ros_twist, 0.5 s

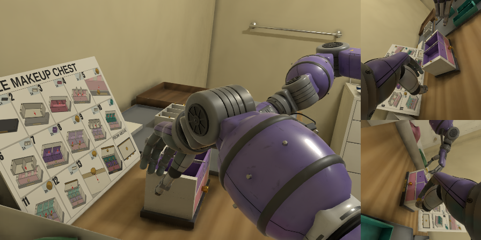R 499 -58 102, 64 4 -77, 20 96 22, 2, tips 15 34 124, 16 58 126, 6 45 62, -10 43 56. L 589 192 128, 38 -1 -92, -42 89 -19, 36, tips 15 -21 124, 21 -73 125, 4 -72 125, -13 -72 121. Base. Camera 419 728 426, 24 -92 -32, -95 -28 9

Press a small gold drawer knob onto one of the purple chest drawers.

right_twist: {linear: {x: 0.000, y: 0.169, z: -0.011}, angular: {x: -0.33, y: -0.37, z: 0.39}}
right_gripper: {position: 0.000}
right_thumb: {thumb_x: 0.000, thumb_y: 0.000, thumb_z: 0.000}
right_index: {index_x: 0.000, index_y: 0.000, index_z: 0.000}
right_middle: {middle_x: 0.000, middle_y: 0.000, middle_z: 0.000}
right_ring: {ring_x: 0.000, ring_y: 0.000, ring_z: 0.000}
left_twist: {linear: {x: 0.000, y: 0.000, z: 0.000}, angular: {x: 0.00, y: 0.00, z: 0.00}}
left_gripper: {position: 0.036}
left_thumb: {thumb_x: 0.000, thumb_y: 0.000, thumb_z: 0.000}
left_index: {index_x: 0.000, index_y: 0.000, index_z: 0.000}
left_middle: {middle_x: 0.000, middle_y: 0.000, middle_z: 0.000}
left_ring: {ring_x: 0.000, ring_y: 0.000, ring_z: 0.000}
cmd_vel: {linear: {x: 0.000, y: 0.000}, angular: {z: 0.000}}
